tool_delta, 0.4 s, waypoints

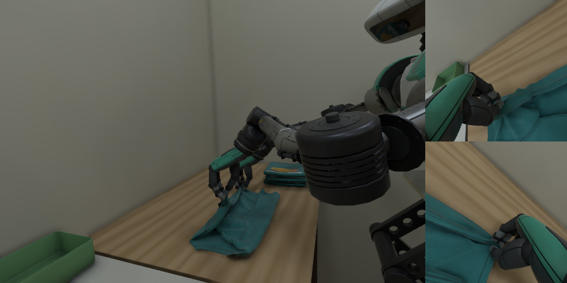R 99 335 970, 2 100 -1, -91 2 42, 0, tips 17 46 121, 21 60 125, 4 57 124, -13 54 122, -28 56 109. L 23 249 689, 0 100 1, 96 0 -26, 0, tips 15 -49 121, 21 -54 125, 4 -52 124, -13 -50 122, -28 -51 110. Base. Camera 1160, -1 15 99, 100 6 0

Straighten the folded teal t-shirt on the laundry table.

R499500501499500500500t501511496i499489496m499497499r500500500l500501500 L500506525500500509500t502490496i499509496m500502499r500500500l500500500 B500500500
